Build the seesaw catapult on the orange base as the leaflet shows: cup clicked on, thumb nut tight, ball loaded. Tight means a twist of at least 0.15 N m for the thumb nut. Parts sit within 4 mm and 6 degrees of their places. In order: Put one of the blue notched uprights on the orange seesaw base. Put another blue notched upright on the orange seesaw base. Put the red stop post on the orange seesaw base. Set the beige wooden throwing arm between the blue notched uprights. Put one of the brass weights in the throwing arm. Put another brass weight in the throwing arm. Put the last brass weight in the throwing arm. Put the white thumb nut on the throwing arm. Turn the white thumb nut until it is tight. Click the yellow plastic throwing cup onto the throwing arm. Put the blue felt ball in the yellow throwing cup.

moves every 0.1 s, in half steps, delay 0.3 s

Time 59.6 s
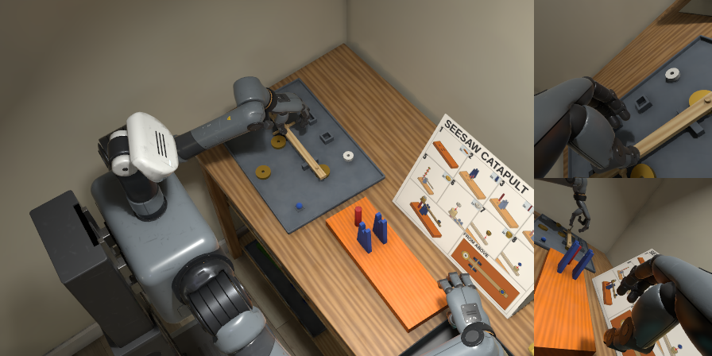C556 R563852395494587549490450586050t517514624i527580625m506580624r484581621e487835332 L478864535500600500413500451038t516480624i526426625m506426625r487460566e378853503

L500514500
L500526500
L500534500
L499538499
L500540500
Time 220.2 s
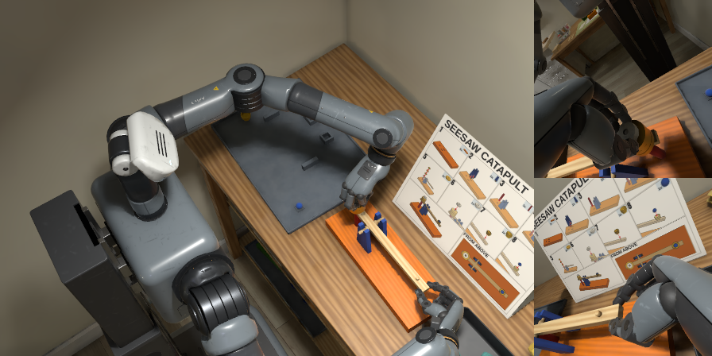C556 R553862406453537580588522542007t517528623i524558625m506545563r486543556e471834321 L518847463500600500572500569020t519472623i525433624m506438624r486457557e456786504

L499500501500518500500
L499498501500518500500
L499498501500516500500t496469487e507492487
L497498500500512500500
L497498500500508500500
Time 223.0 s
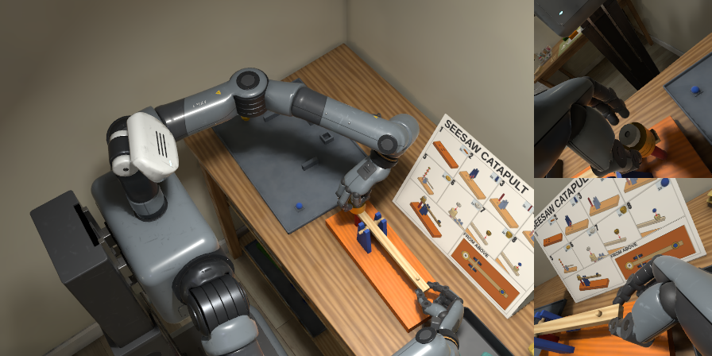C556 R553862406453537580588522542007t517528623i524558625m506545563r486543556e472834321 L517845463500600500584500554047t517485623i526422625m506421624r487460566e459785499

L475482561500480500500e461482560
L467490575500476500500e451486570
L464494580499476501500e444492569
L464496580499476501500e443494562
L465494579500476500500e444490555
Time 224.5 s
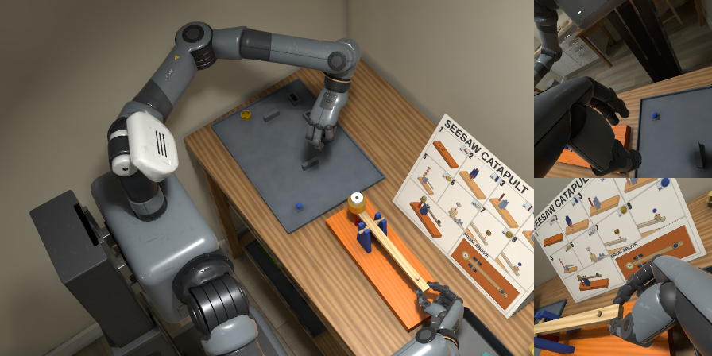C556 R553862406453537580588522542007t517528623i524558625m506545563r486543556e472834321 L498836505501600500547500588047t517485623i526422625m506421624r487460566e427778533

L499502499501500501500
L500508497504498501500
L500518494506496503500e499520501
L499528493507494501500e499534504
L500536492508490503500e501542504
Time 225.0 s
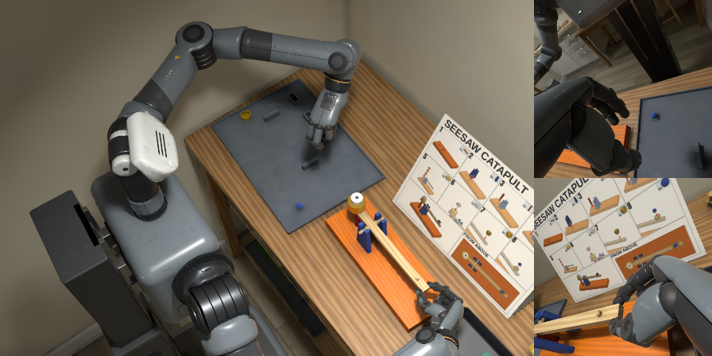C556 R553862406453537580588522542007t517528623i524558625m506545563r486543556e471834321 L498837505500600500547500588047t517485623i526422625m506421624r487460566e428778532

L502542487511486503500e497550503
L502546484513484502500e491556503
L502548484513480499500e490566501
L504548484514474497500e483570500
L504550484513468496500e479580496
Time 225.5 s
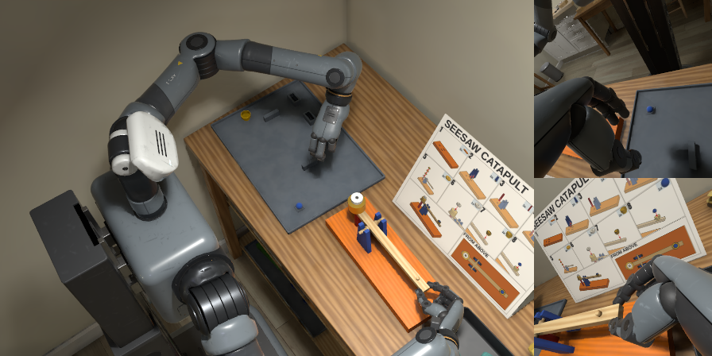C556 R553862406453537580588522542007t517528623i524558625m506545563r486543556e472834321 L499846503497600509538493592047t517485623i526422625m506421624r487460566e428787533

L506544486511460492500e473586493
L507540493510454490500e463590488
L507536501509446489500e458592483
L503530511506438489500e449592477
L498524524504432487500e442588472
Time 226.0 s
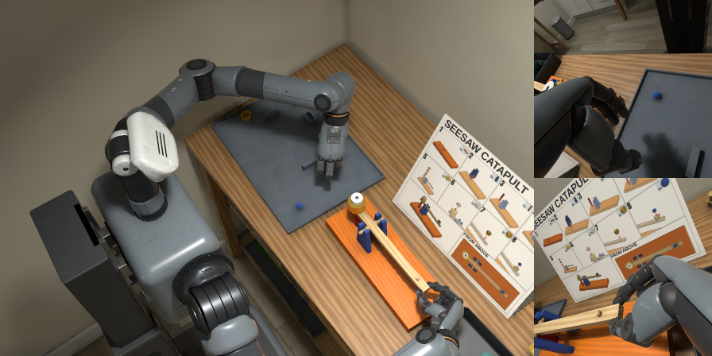C556 R553862406453537580588522542007t517528623i524558625m506545563r486543556e471834321 L500859499496598520508481598047t517485623i526422625m506421624r487460566e423808532

L492520541503426486500e434584467
L482516556500420486500e428578461
L471514570499416487500e424572457
L457512584500414489500e423564452
L444512594499412490500e423554450
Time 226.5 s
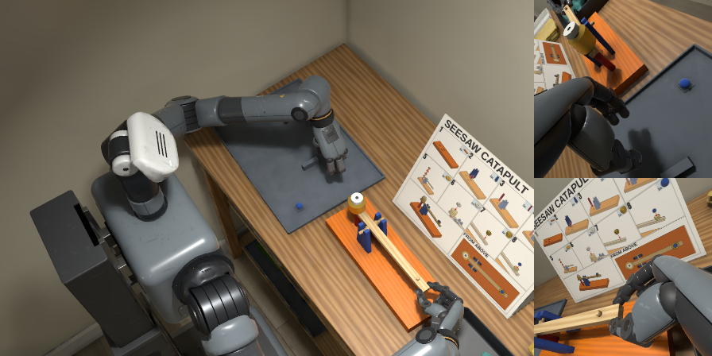C556 R553862406453537580588522542007t517528623i524558625m506545563r486543556e472834321 L500866506493598520445480581047t517485623i526422625m506421624r487460566e409832525

L430510600502414490500e421544448
L414508601503416492500e424536448
L404506596504420493500e427528448
L400504589506428494500e434520450
Rt503516495 L399500579509436494500e441514454
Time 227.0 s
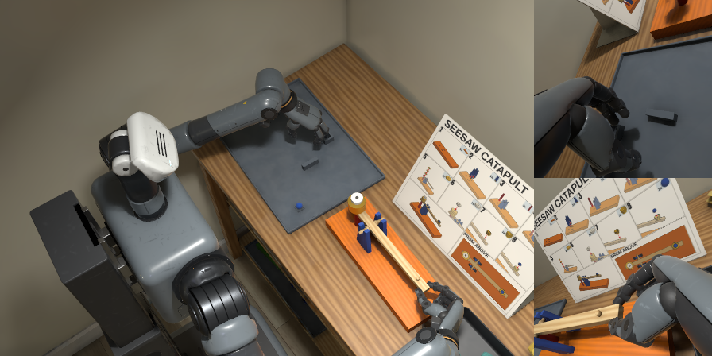C556 R553862406453537580588522542007t517528623i524558625m506545563r486543556e472834321 L484869531491599511401489513047t517485623i526422625m506421624r487460566e387849511

L404498568510442496500
L413496554510450499500
L426494542508462500500
L443494530507472499500
L462496521506482500500
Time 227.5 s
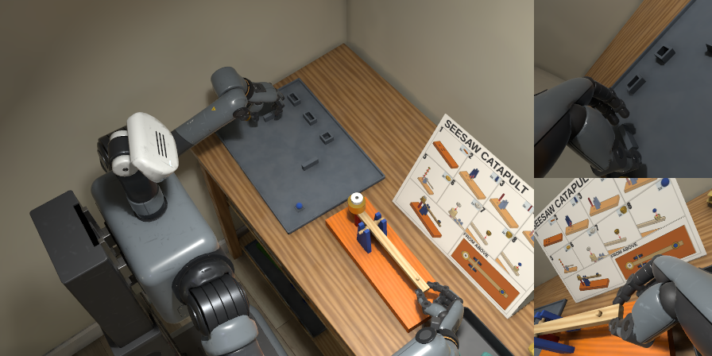C556 R553862406453537580588522542007t517528623i524558625m506545563r486543556e472834321 L457869554490599511414497450047t517485623i526422625m506421624r487460566e369854498

L482498510503492500500
hold
hold
hold
L500500500
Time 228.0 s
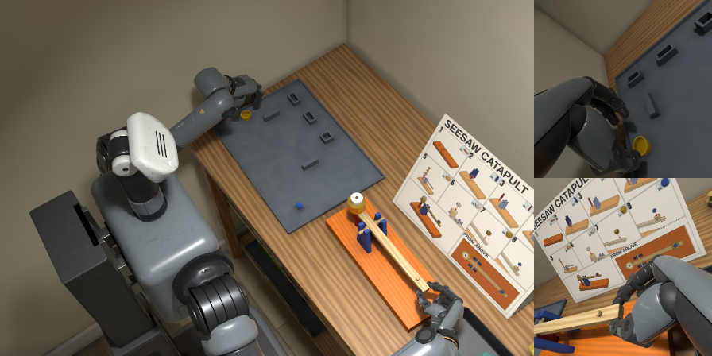C556 R553862406453537580588522542007t517528623i524558625m506545563r486543556e472834321 L445868560489599513425500434047t517485623i526422625m506421624r487460566e363855492

L499502501
L497508503t500494500i500503500m500502500
L496516504t500499500i500501500m500500501
L493526507t500495500i500503500m500502500
L490534510t500501500i500501500
L491534511m500502500
L496530510
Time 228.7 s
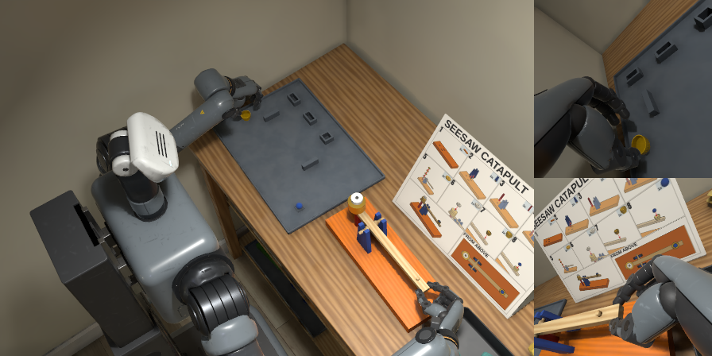C556 R553862406453537580588522542007t517528623i524558625m506545563r486543556e471834321 L444871561489598513425500434043t517482623i526423625m506422625r487460566e363855492

L496528507
L497524503
L499520501
L499516501
L499512501
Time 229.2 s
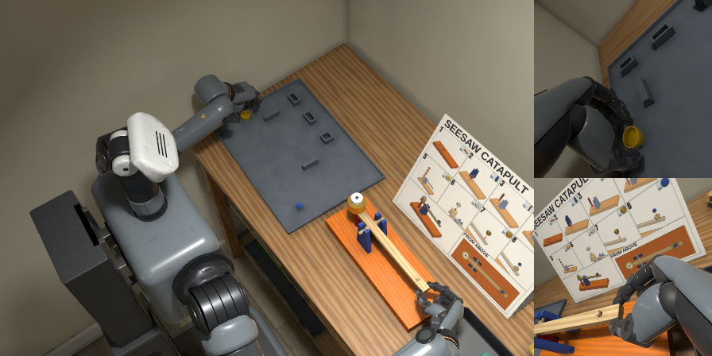C556 R553862406453537580588522542007t517528623i524558625m506545563r486543556e472834321 L442879563488598513425500434042t517483623i526424625m506424625r487460566e361855489

hold
hold
L500500500
hold
hold
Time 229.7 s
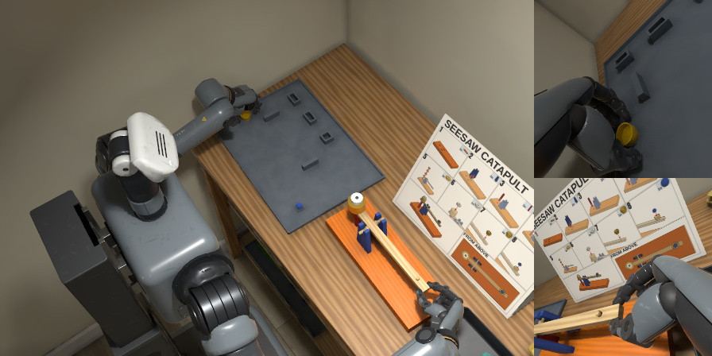C556 R553862406453537580588522542007t517528623i524558625m506545563r486543556e472834321 L442883563489598513425500434042t517483623i526424625m506424625r487460566e361855488

L499502499t500496500i500504500m500504500
L499504499i500503500m500502500
L500502497t501485498i499508499m500507498r500500498
Lt501500500i500501500m500501500r500500501
L500500500t501491498i500505499m500506499r500500499
Lt499505501i500498500m500499501r500500501
Lt499501501i500502501m500501501
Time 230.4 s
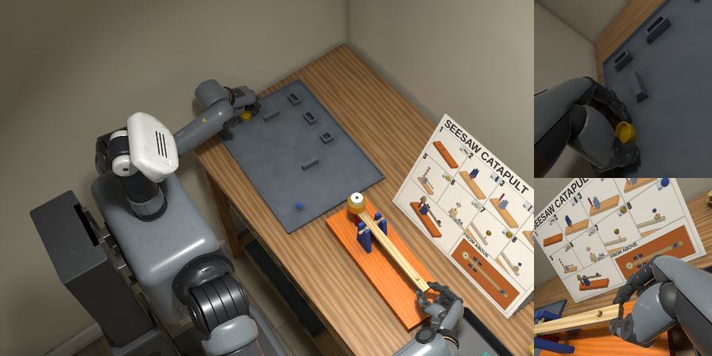C556 R553862406453537580588522542007t517528623i524558625m506545563r486543556e472834321 L442883563489598513425500434028t517474623i526430624m506429624r487460566e360855488

Lt499504501i500503501m500499501
Li500505500
Li499507500
Li499506500
Li499506500
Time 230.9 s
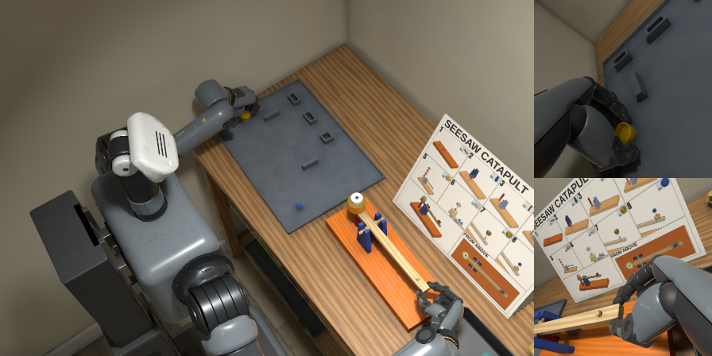C556 R553862406453537580588522542007t517528623i524558625m506545563r486543556e472834321 L442883563489598513425500434029t517477624i525433625m506430625r487460567e360855488

Lt501496499i500502499m500502499
Lt501491499i500503499m500504499r500500498
Lt501490499r500500497
Li500505499
Li499507498m500503500r500500497
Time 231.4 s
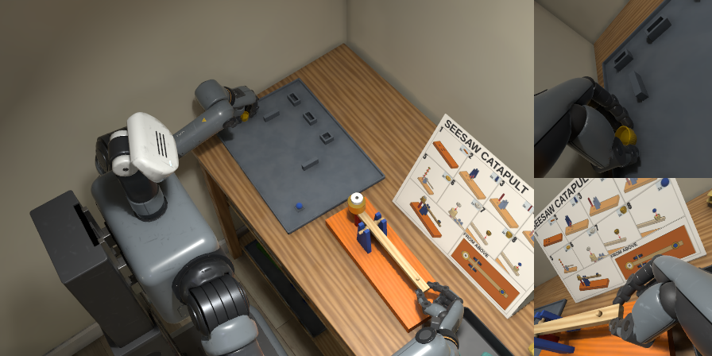C556 R553862406453537580588522542007t517528623i524558625m506545563r486543556e472834321 L442883563489598513425500434027t517477623i525438625m506431624r487460567e360855488

Lt501491498i499508497m500504499r500500497
Rt505516496 Lt501489497i499509497m500505498r500500497
Rt505519494i498482492 Lt501486497i499509497m500505498r500500497
Rt505525492i498477489 L499494499t502482495i499511497m500506498
Rt505526491i498476488 L500484497t502481495r500499497
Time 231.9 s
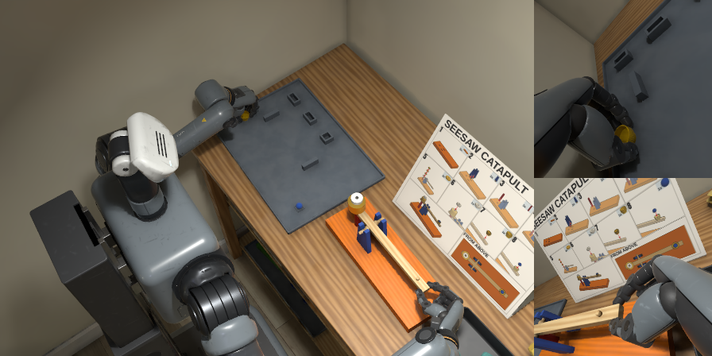C556 R553862406453537580588522542007t517528623i524558625m506545563r486543556e472834321 L442883563489598513425500434023t516475624i525438625m506434624r487460562e360855488

Rt506527490i498475488 L503474494i499512497m500507498
L506464492i499512496
L509458489t503481495m500508497r500499499
Rt506526491 L512458483
L522460473
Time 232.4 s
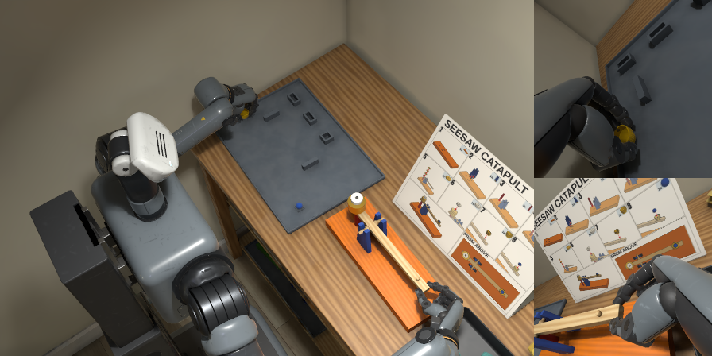C556 R553862406453537580588522542006t517529623i524558625m506545563r486543556e472834321 L442879562489598513425500434022t516474623i525439625m506434624r487459558e360855488

L533458462500502500500
L546460450500504500500
L554462441499504501500t503480494r500499499
L556460437499504501500
L557460436500504500500t504477493i499513495m500509497
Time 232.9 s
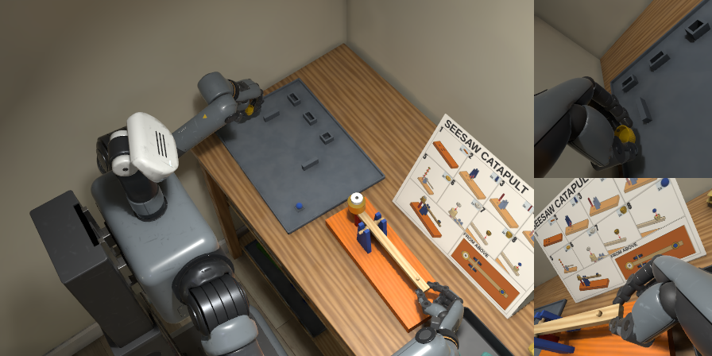C556 R553862406453537580588522542006t517529623i524558625m506545563r486543556e472834321 L449867555489598514424500435021t516475623i525439625m506434624r487458557e364855491

L554460436500504500500t504475492i499515495m500510496
L554458436500504500500t504474492m500511496
L556460437500506500500
L556460437i499515494
L556460437499504501500
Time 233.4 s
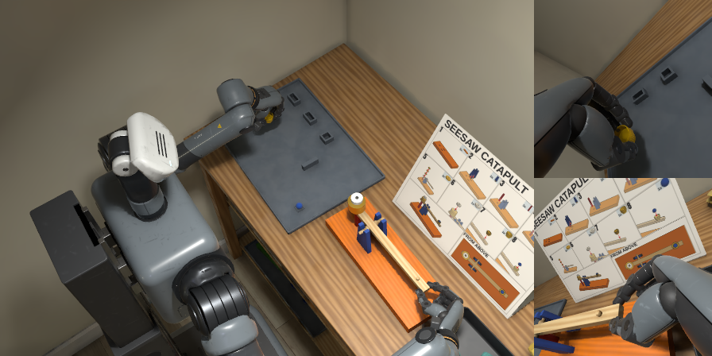C556 R553862406453537580588522542006t517529623i524558625m506545563r486543556e472834321 L464856537489598514422500438021t516474623i525439625m506434624r486457556e376857495

L557460436499506501500
L556460434499506499500
L555462433499506499500
L553470431500508500500e566484499
L553476428500512500500
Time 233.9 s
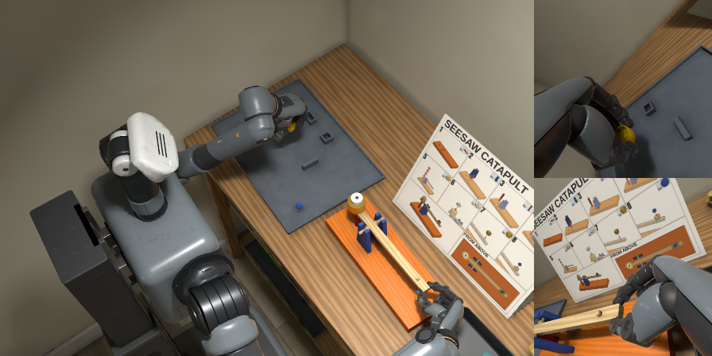C556 R553862406453537580588522542006t517529623i524558625m506545563r486543556e472834321 L480845519489598515419500441021t516474623i525439625m506435624r486457556e396856498

L552484427500516500500
L552490424499518499500t504477493i499513496m500509497
L550494420499520499500t503481495i499511497m500507498e542480503
L549496419500520500500i499511496e541474513
L549498421499520501500t503480494i499512495m500508497e542470515
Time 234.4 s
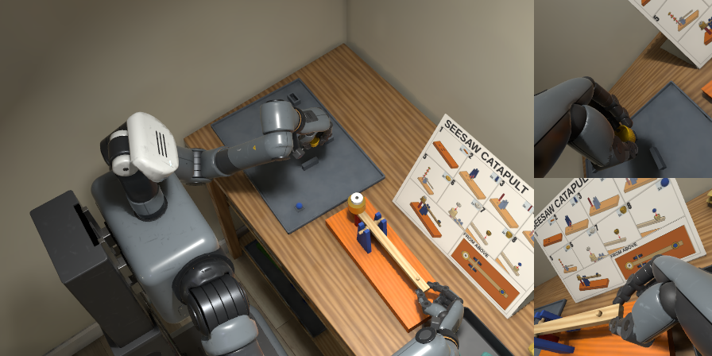C556 R553862406453537580588522542006t517529623i524558625m506545563r486543556e472834321 L495838500491598516413500450021t516474623i525439625m506435624r486457556e414853497

L549498419497522500500t503477493i499514495m500509496e544472505
L548498420499522499500t503475492i499515495m500510496e544468508
L549498421499522499500t503474492m500511496e547460513
L550500423499522499500i499515494e548456509
L549500421499520499500e549450510
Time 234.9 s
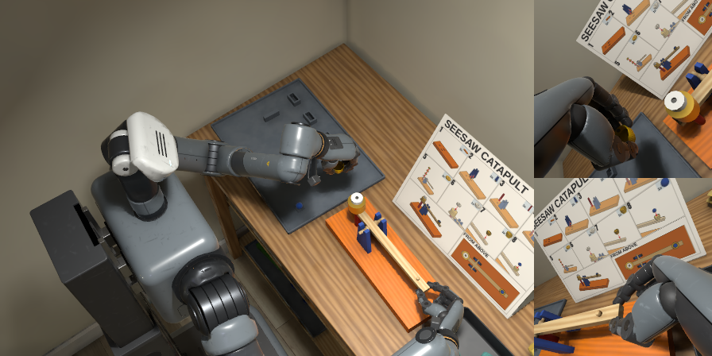C556 R553862406453537580588522542006t517529623i524558625m506545563r486543556e471834321 L509838477494598517405499468021t517474623i525439625m506435624r486457556e426845498

L548498420499520499500e552442511
L548498420497520500500e551440503
L548500420496520499500e551434498
L549504421497518497500e548428495
L546508421499516499500e548424486
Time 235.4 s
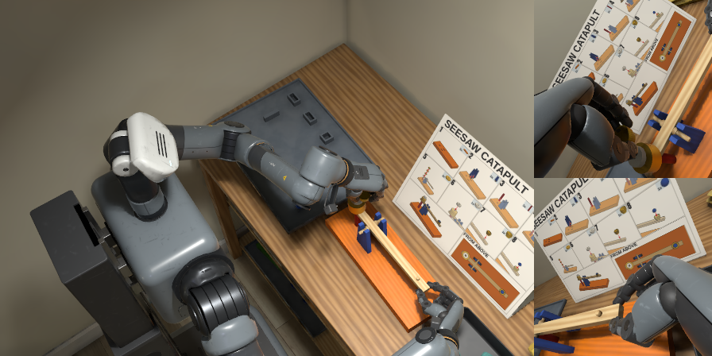C556 R553862406453537580588522542006t517529623i524558625m506545563r486543556e472834321 L523837455497598519401499488021t516474623i525439625m506435624r486457556e441832500

L545510420497514500500e546436469
L546514419497514500500e537462450
L546516419497514497500
L545516420497512497500
L542516423499512499500e526460435
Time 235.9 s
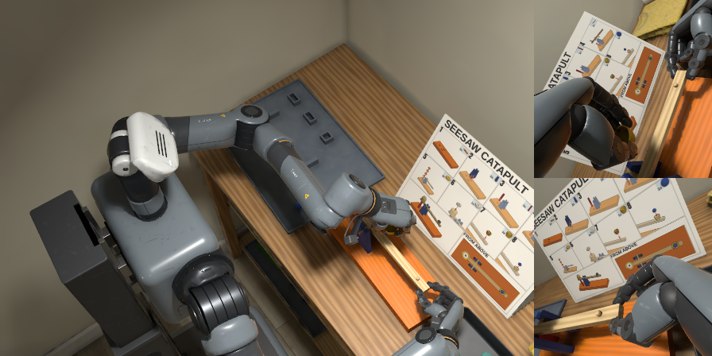C556 R553862406453537580588522542006t517529623i524558625m506545563r486543556e471834321 L536840433499598519400499503021t516474624i525439625m506435624r486457556e455813496

L536518434499510499500e523446449
L529520452499506499500e516454459
L516522473497504497500e509472480
L506520492e503490497
L500516500t504477493i499513496m500509496e501494504
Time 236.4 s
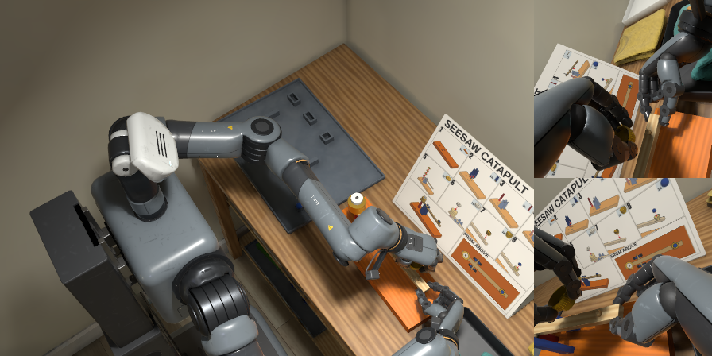C556 R553862406453537580588522542006t517529623i524558625m506545563r486543556e471834321 L548845413501598519401499513021t516474624i525439625m506435624r486457556e462803478

L499512501t503481495i499511497m500507497e501494504
hold
hold
L500500500
hold
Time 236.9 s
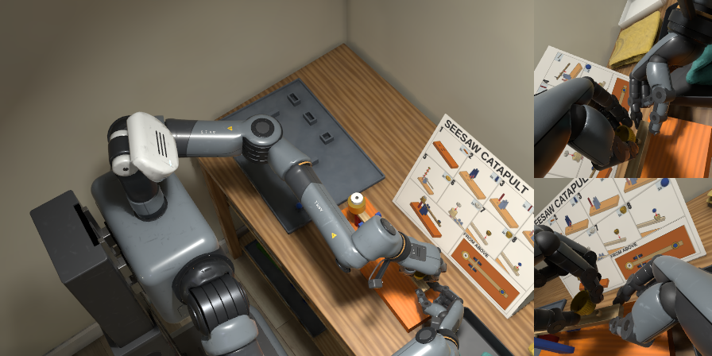C556 R553862406453537580588522542006t517529623i524558625m506545563r486543556e472834321 L549849411503598518401500514021t517474624i525439625m506435624r486457556e464799475

hold
L500502500499500501500
L500504500496500501500e500492506
L497506500493500499500e503490511
L499506501492500497500e500492517
L499508501493500499500
L499506501494500500500e501492507
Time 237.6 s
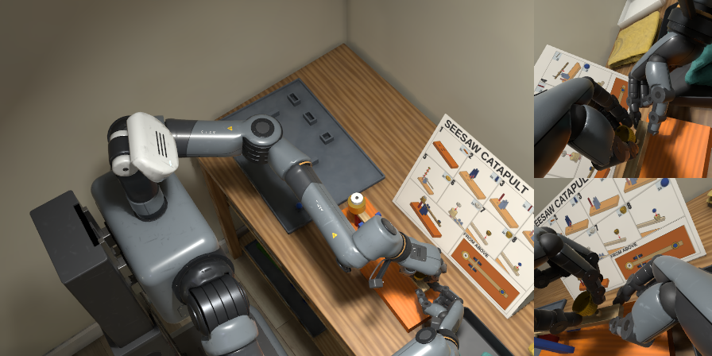C556 R553862406453537580588522542006t517529623i524558625m506545563r486543556e472834321 L549850410502599516401500514021t517474624i525439625m506435624r486457556e464798476

L499506501e501484507
L499504501e501486504
L500502500e501494499
L500502500
hold
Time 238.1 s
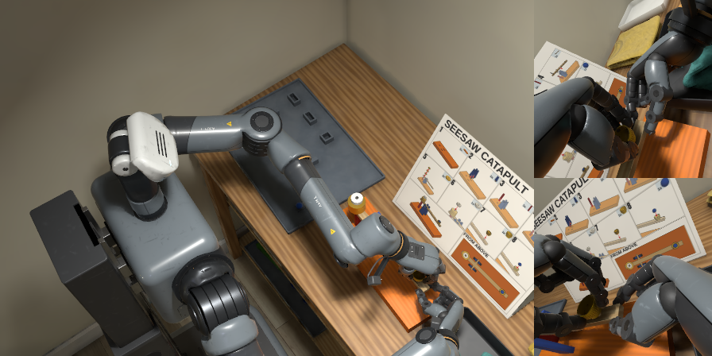C556 R553862406453537580588522542006t517529623i524558625m506545563r486543556e472834321 L549852411503599510401502514021t517474624i525439625m506435624r486457556e464796479

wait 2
L499500501
hold
L500502503
hold
L500502500
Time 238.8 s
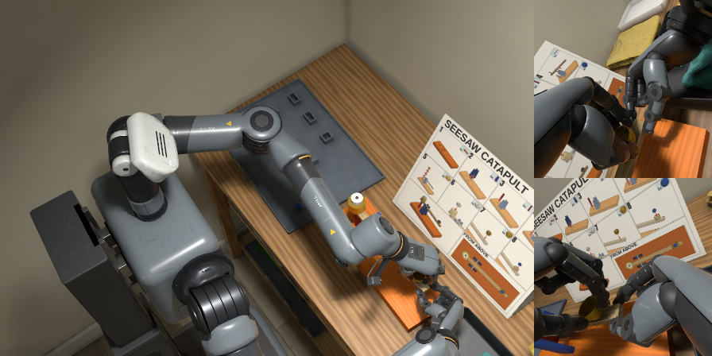C556 R553862406453537580588522542006t517529623i524558625m506545563r486543556e472834321 L549853411503599510401502514021t517474624i525439625m506435624r486457556e464795479

L500504500
hold
L499502501
L499504501
hold
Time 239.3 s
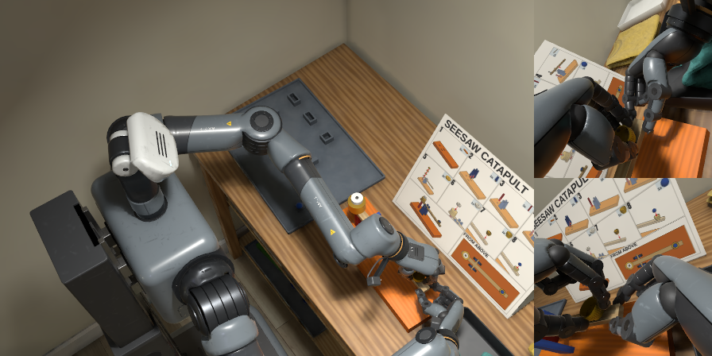C556 R553862406453537580588522542006t517529623i524558625m506545563r486543556e472834321 L549853411503599510401502514021t517474624i525439625m506435624r486457556e464795479

hold
L500500500
hold
hold
L500502500
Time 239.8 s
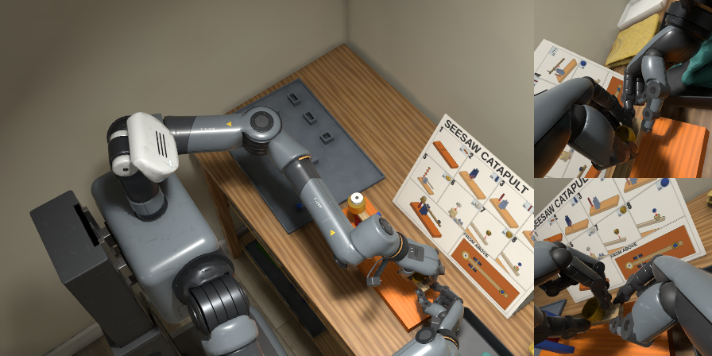C556 R553862406453537580588522542006t517529623i524558625m506545563r486543556e471834321 L549854411503599510401502514021t517474624i525439625m506435624r486457556e464796479

L500504500
L500506500
L500506500t502480494i499512495
L500506500t502477493i499513495m500508497e500492500
L500508503t502475492i499514495m500510497e501488501
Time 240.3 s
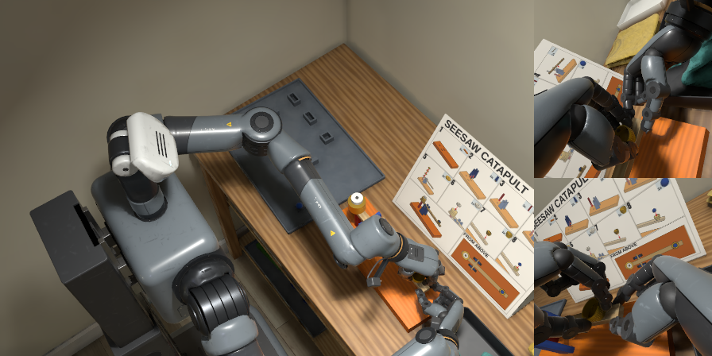C556 R553862406453537580588522542006t517529623i524558625m506545563r486543556e472834321 L549854411503599510401502514021t517474624i525439625m506435624r486457556e464796479

L500508503t503473491m500510496e503492497
L500508503i499515494e501490499
hold
hold
hold
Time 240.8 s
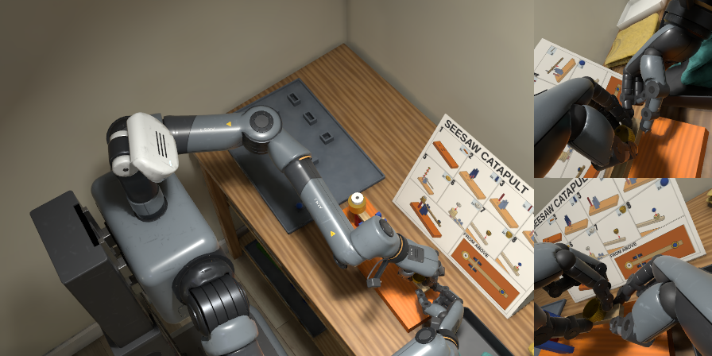C556 R553862406453537580588522541006t516530623i525558625m506545563r486543556e471834321 L549855411504599510401502514021t516474623i525439625m506435624r486457556e464794479

hold
L500510503
L499512504
L499512504
L499514504
hold
Rt508525491 L499516504
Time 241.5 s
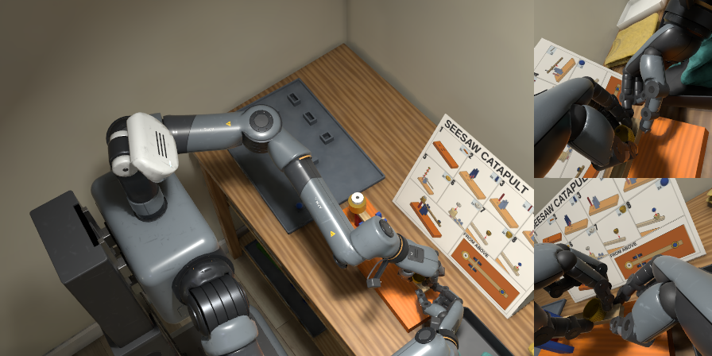C556 R553862406453537580588522541006t516530623i525559625m506545563r486543556e471834321 L549855411504599510401502514020t516474623i525439625m506435623r486457556e464793479

hold
hold
hold
L499510504
L499508504
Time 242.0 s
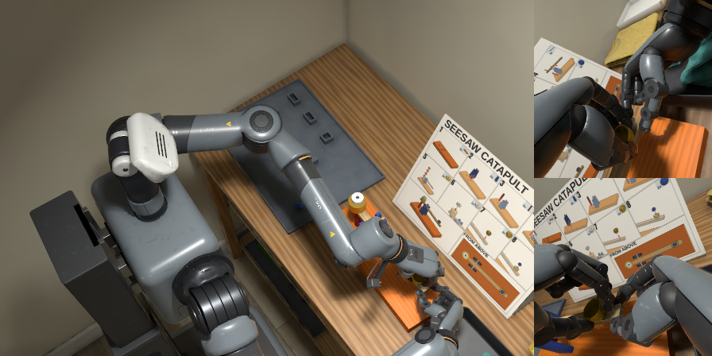C556 R553862406453537580588522541006t516530623i525559625m506545563r486543556e471834321 L549856411504599510401502514020t516474623i525440625m506435623r486457556e464793479

L499508504
L499506504
L500504503
L500504503
L497502503
L497502503
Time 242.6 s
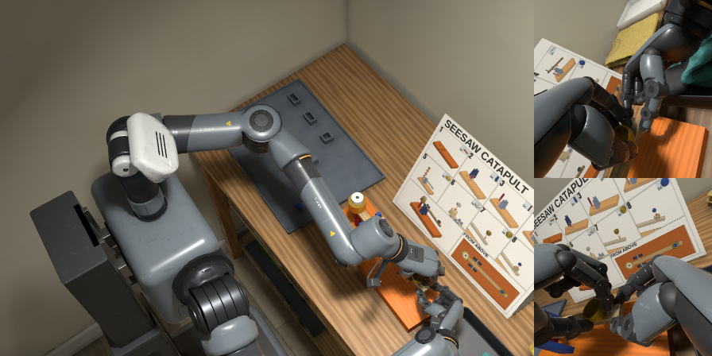C556 R553862406453537580588522542006t517530623i525559625m506545563r486543556e471834321 L549855411504599510401502514020t516474623i525440625m506435623r486457556e464793479

Ri498473487 L500500503
L500498503
L499496501
L499496501
L500496503
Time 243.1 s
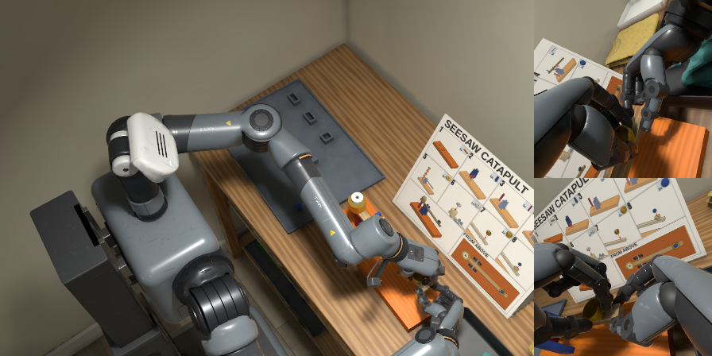C556 R553862406453537580588522542006t517529623i525558625m506545563r486543556e471834321 L549854411503599510401502514021t516474623i525439625m506435623r486457556e464793479

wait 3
L500496500
L500494500
hold
hold
L500500500
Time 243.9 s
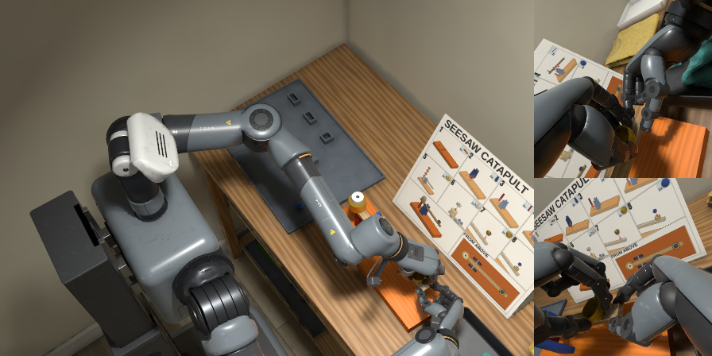C556 R553861406453537580588522542006t518529623i524558625m506545563r486543556e472834321 L549854411503599510401502514021t516474623i525439625m506435624r486457556e464793479

L500504500
hold
Lt502477493i499513496m500509497
L500500503t502481495i499510497m500507498
hold
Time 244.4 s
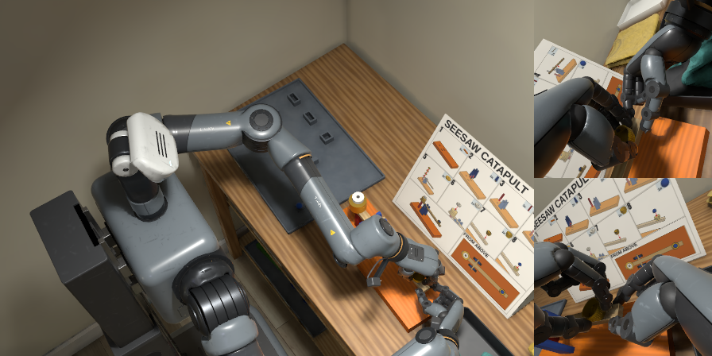C556 R553862406453537580588522542006t518529623i524558625m506545563r486543556e472834321 L549854411503599510401502514021t516474623i525439625m506435624r486457556e464793479

Lt501486496i499508497m500505498
Lt500495499i500503499m500502499
Lt500501500i500499500m500499500
Lt500501500i500499500m500499500
Lt500501500i500499500m500498500
Lt500502500i500498500m500498500
Lt500505500i501493500m500494500r500501502
Li501489499m500496500r500501505
Lt500501500i501493500r500501505
Lt500499500i500497500r500501505
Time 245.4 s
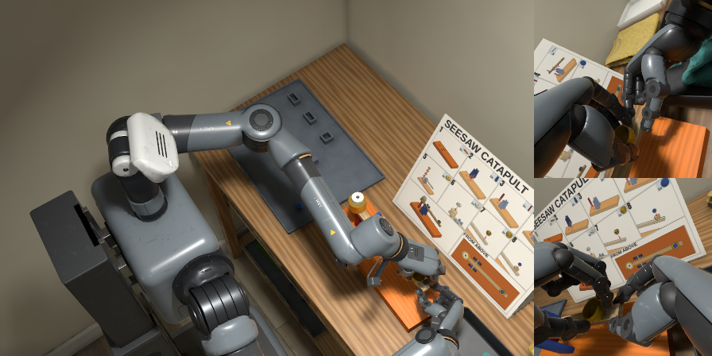C556 R553862406453537580588522542006t518529623i524558625m506545563r486543556e472834321 L549854411503599510401502514027t517477624i525436625m506432624r486457556e464793479

Lt500498500r500501505
L499496499i500501500r500501505
L499490499
L500480500
L499472501
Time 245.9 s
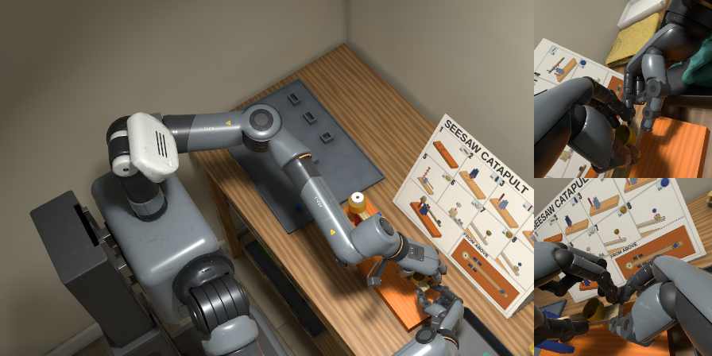C556 R553862406453537580588522542006t517529623i524558625m506545563r486543556e471834321 L549854411503599510401502514036t517479624i526427625m506428624r487459563e464793479

Rt505526491i498474487 L496470504
L494470511499498501500e498480516
L484472527497492500500e497478531
L474472548496484501500
L462478567494480503500
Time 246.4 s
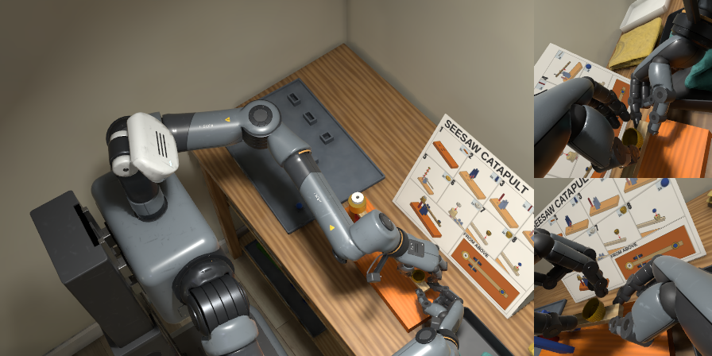C556 R553862406453537580588522542006t517529623i524558625m506545563r486543556e472834321 L549849411504599510401502514034t517479624i526428625m506428624r487459566e464790480

L458482580493476501500
L455482586493474501500e468490582
L454480584493474504500
L454482581494474503500
L454486579496472501500
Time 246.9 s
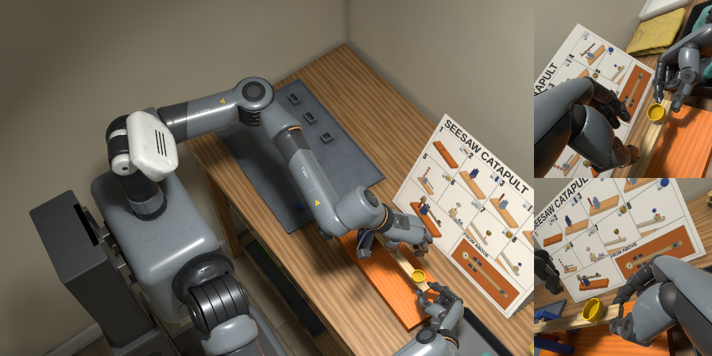C556 R553862406453537580588522542006t517529623i524558625m506545563r486543556e471834321 L541842425502600506400502499034t517479624i526428625m506428624r487459566e460787496

L454492576497472503500
L454496573497470503500e461492552
L452500572499468501500
L453502569501468501500
L453504569501468501500
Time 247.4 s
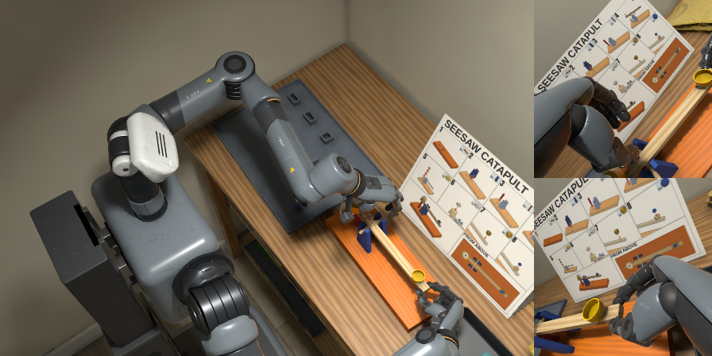C556 R553862406453537580588522542006t517529623i524558625m506545563r486543556e472834321 L528838447501600500404501474034t517479624i526428625m506428624r487459566e449786515

L453504569501468501500
L453504569501468501500e459494532
L453508566500470503500e457496531
L453518557500472503500e460500528
L451528548501474501500e466510522
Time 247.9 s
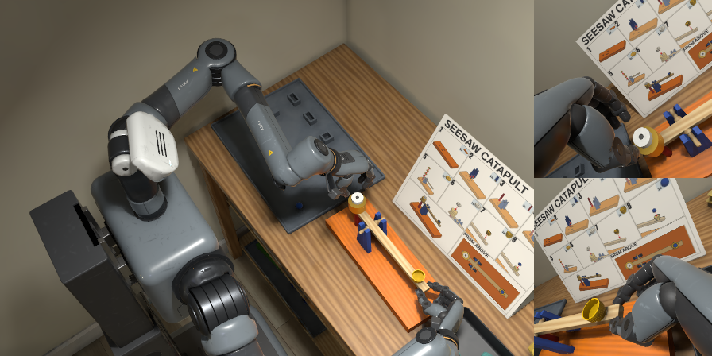C556 R553862406453537580588522542006t517529623i524558625m506545563r486543556e471834321 L515838467501600500416500446034t517479624i526428625m506428624r487459566e437786526

L449542533501478501500e472522517
L447556521501482501500e476524512
L446570514501486501500
L448576506500488500500
L448580504500488500500
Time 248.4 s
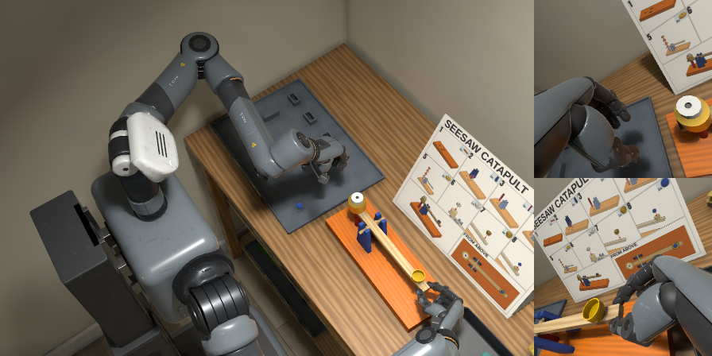C556 R553862406453537580588522542006t517529623i524558625m506545563r486543556e472834321 L501844481500600500432500427034t517479624i526428625m506428624r487459566e426788534

L449578502500490500500
L455568502500490500500e486534500
L463558502500492500500e490526498
L476548501e494520497
L487538498500498503500
